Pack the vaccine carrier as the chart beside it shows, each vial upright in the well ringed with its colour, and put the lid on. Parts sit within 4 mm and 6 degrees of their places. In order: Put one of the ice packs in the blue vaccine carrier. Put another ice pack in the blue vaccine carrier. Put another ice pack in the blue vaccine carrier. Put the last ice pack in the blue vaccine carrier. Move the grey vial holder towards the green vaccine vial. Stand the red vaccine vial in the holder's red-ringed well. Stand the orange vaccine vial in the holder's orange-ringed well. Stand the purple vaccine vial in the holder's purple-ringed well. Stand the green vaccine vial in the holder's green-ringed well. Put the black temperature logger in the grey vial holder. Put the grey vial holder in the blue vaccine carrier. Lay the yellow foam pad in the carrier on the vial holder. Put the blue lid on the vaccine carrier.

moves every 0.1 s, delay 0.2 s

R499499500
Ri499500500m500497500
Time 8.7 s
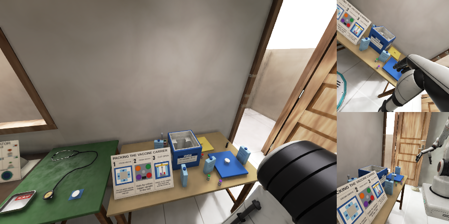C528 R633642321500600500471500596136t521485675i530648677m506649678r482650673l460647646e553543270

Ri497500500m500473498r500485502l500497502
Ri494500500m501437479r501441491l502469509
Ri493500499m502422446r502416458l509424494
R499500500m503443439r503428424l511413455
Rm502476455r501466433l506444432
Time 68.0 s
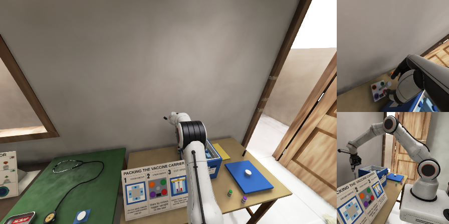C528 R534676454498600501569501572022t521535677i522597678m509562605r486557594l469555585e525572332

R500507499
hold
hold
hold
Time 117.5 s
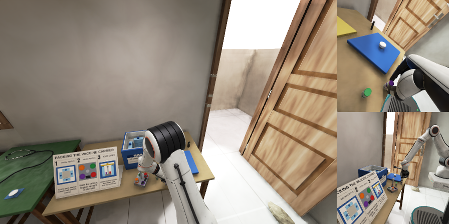C528 R499708373499600501596501529003t522548676i523584678m509562595r486558584l470558576e501558309

R466475498500492500500
R456481498500490500500m500501497r499502497l500501498
R452487498499489500500
R451491498499488500500m500502498r500502499
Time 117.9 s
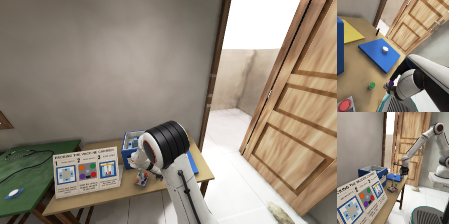C528 R482696373500600501591500541004t522548676i523584678m510562590r486559580l469559573e500554302

R449496498500488500500
R451501498500489501500
R461509498500491501500
R474516498500493501500
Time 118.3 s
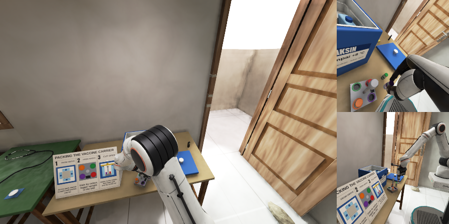C528 R463695372501600500584499554005t522548676i523584678m510564589r486560580l469559573e491558300

R488518499500496502500
R498515500
R502508500
hold
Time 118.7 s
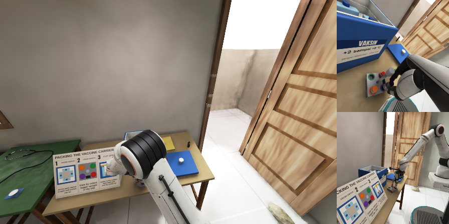C528 R455702372500600500580500560005t522548676i523584678m510564589r486560580l469559573e486562302

hold
hold
hold
hold
R500500499501500499500
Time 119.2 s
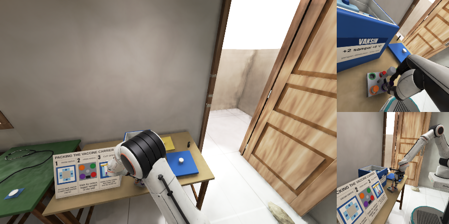C528 R455702372499600500580500560005t522548676i523584678m510564589r486560580l469559573e486562302

R499502498501500498500
R499503499
R501502500
R502502499
R501503499
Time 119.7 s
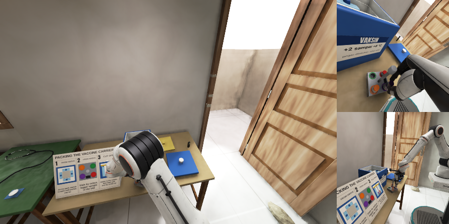C528 R455704371501600501580498560005t522548676i523584678m510564589r486560580l469559573e484564303

R501504499
R501503500
hold
hold
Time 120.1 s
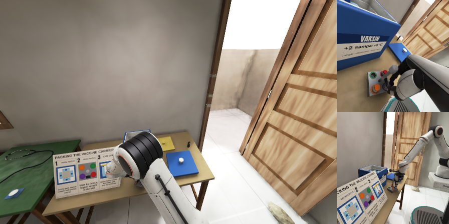C528 R455706371501600501580498560005t522548676i523584678m510564589r486560580l469559573e483565303

hold
R501505499
R501510499
R501511499
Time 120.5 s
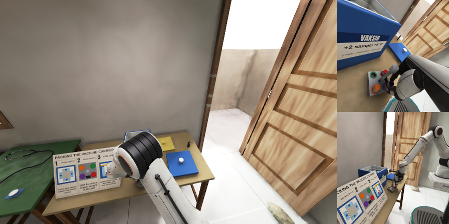C528 R455707371501600501580498560005t522548676i523584678m510564589r486560580l469559573e483565304

R501508499
R501504499
hold
hold
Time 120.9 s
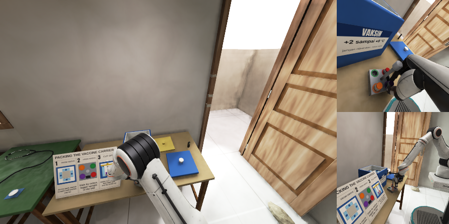C528 R455711371501600501580498560005t522548676i523584678m510564589r486560580l469559573e481567305

Rt501507498i501492498r500501499
R501498500t500503499i500497499
Rt500499500i500501500r500499500
Rt500499500i500501500r500499500
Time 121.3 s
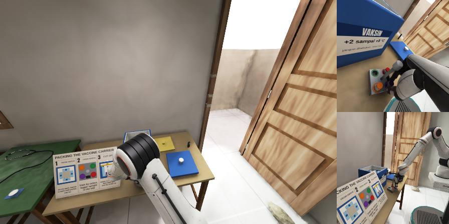C528 R455710371501600501580498560005t522547676i522584678m510564589r486561579l469559573e481567305

Rt500498500i500502500
Rt500498500i500502500
Rt500494500i499506500m500499502r500500502l500499502
Rt500492500i499509500m500500503r500499502l500500504
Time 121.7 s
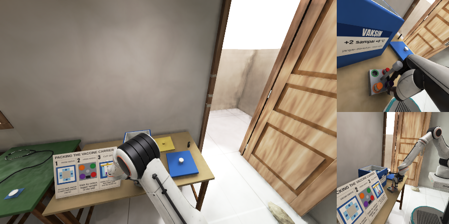C528 R455710371501600501580498560009t521545676i522587678m510564589r486560580l469559573e481567305

Rm499498510r500498508l500499505
Rm499499506l502496505
Rt500499500m499499510l501497506
R501497499m500500507r500500503l500500504
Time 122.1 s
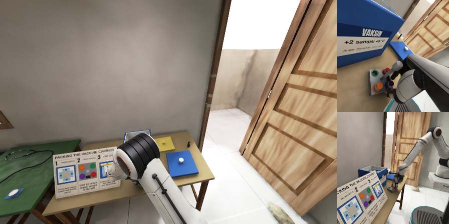C528 R455710371501600501580498560020t521537676i522596678m509562597r486558587l469557578e481567305

R503489500500498501500m500500508r500500503l500501504
R505480501499496502500m500500503l501500503
R508473503499492502500m500500502r500500503
R511471504500487500500r500500503
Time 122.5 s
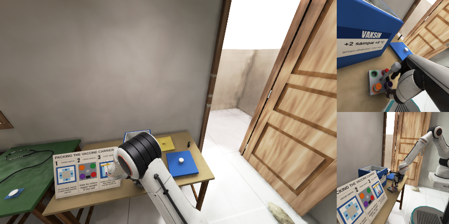C528 R456705372499600500577500563020t521537676i522596678m509562604r486557591l470556584e485564303

R513469504500484500500
R514468505500482500500
R515469505500482500500
R515471505500482500500
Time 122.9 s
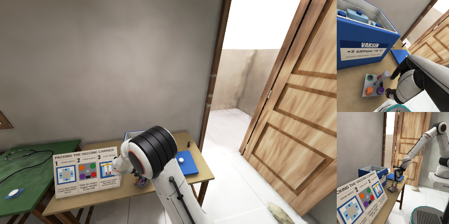C528 R461693374499600500561500579020t521537676i522596678m509561605r486557593l470556584e497553296

R515471505501482500500
R515471505501482500500
R515471505500482500500
R515471506500482500500
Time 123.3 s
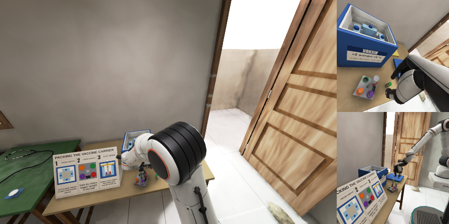C528 R467679377499600500534500594020t521537676i522596678m509561605r486557593l470556584e510545288

R515471506500483500500
R515472505500483500500
R513475505500483500500
R512480504500484501500
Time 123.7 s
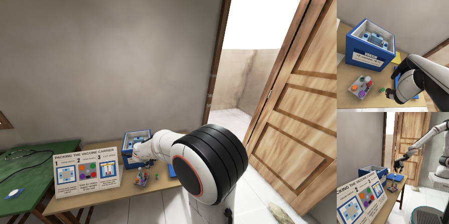C528 R473667379500600500507500600020t521537676i522596678m509561605r486557593l470556584e522541278

R510485504500486501500
R509488503500487500500
R507492502500489500500
R506493502500490500500
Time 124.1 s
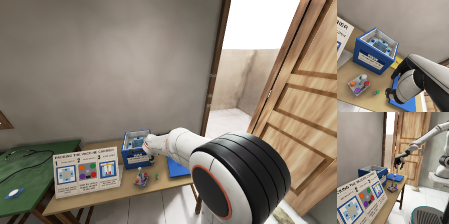C528 R477661381500600500485500599020t521537676i522596678m509561605r486557593l470556584e527540272

R506496501500490500500
R505497501500491500500
R505499501500492500500
R504499502500492501500
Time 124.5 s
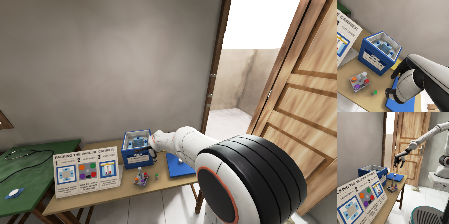C528 R479659381500600500473500596020t521537676i522596678m509561605r486557593l470556584e528540271

R504500501500492501500
R504501500500492500500
R503502500500492500500
R503503501500492500500
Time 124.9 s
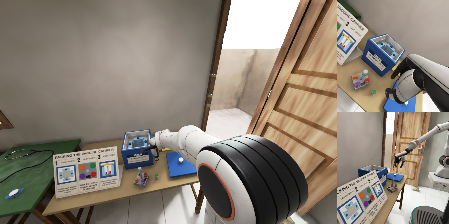C528 R481660382500600500460500592020t521537676i522596678m509561605r486557593l470556584e528540272

R503505501500492500500
R503506500500491501500
R503506500500490501500
R502508501500490500500
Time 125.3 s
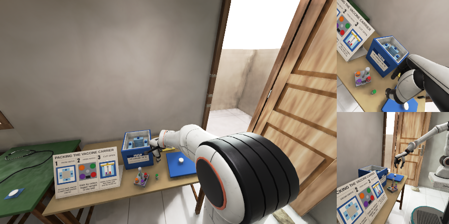C528 R482662382500600500448500585020t521537676i522596678m509561605r486557593l470556584e528540274

R502512501500489500500
R502515500500488501500
R502519499500487501500
R502522500500485500500
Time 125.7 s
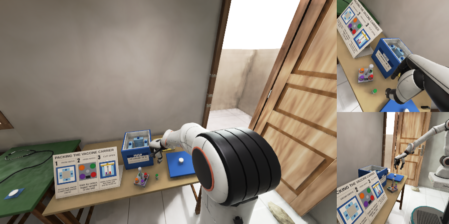C528 R482667383500600500436500577020t521537676i522596678m509561605r486557593l470556584e527541281

R501526500501484500500
R501529500501483501500
R501532499500482501500
R501533499500481500500
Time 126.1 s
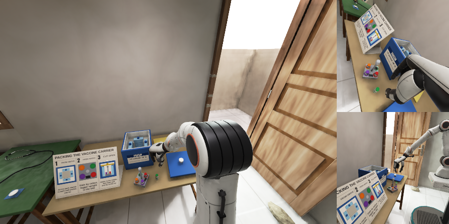C528 R482680383500600500417500556020t521537676i522596678m509561605r486557593l470556584e526545293

R501535499500482500500
R501535500500483501500
R501534499500485501500
R501530499500488500500
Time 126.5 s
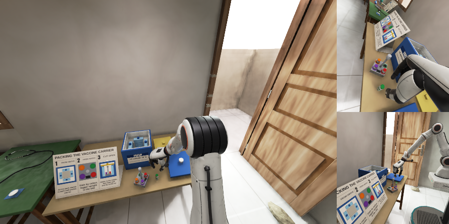C528 R482694383500600500406500534020t521537676i522596678m509561605r486557593l470556584e525552309

R501524499500493500500
R501517499
R500508499
hold
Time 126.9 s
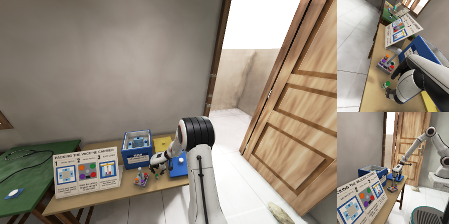C528 R482706383500600499403500523020t521537676i522596678m509561605r486557593l470556584e524559319

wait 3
R501499499
hold
hold
R497506500
R493512501t500502500i500496500
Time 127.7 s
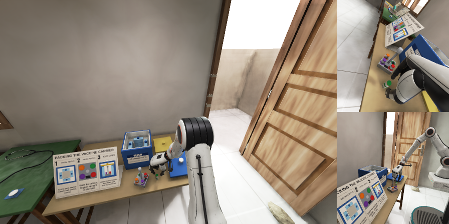C528 R482706383500600500403500523020t521537676i522596678m509561605r486557593l470556584e524559319

R494514500t500505500i500494500
R498510499i500494500
R501505499t500504500i500494499
Rt500504500i500493500
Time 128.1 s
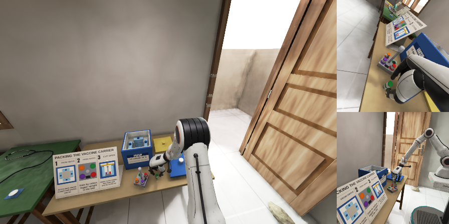C528 R480711383500600499403500523014t521541676i522591679m509561605r486557593l470556584e522562323

hold
Rt500504500i500495500
Rt500504500i501494500
Rt500499500i500498499
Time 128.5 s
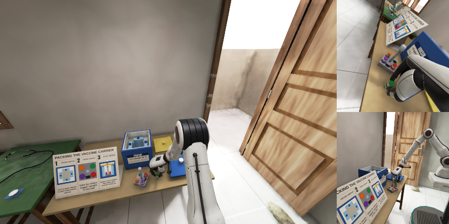C528 R480712383500600500403500523007t521545677i522585679m509562605r486557593l470556584e522563323

Rt500503499i501495498m500500499
Rt500507498i501492497m500500496r499500496l500500497
Rt501511497i501491497l501500496
Rm500500495r500500496
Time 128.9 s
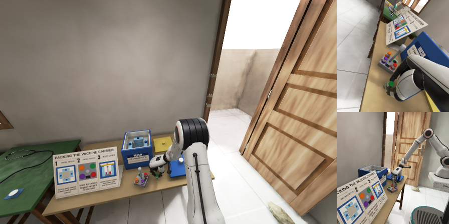C528 R480712383500600500403500523006t521544677i522583678m509562605r486557593l470556584e522563323

Rm500500495r500500496l501501496
Rr500501496
R500498499m500500496r500501496l500501497
R500490499m500500496r500501496l500501497
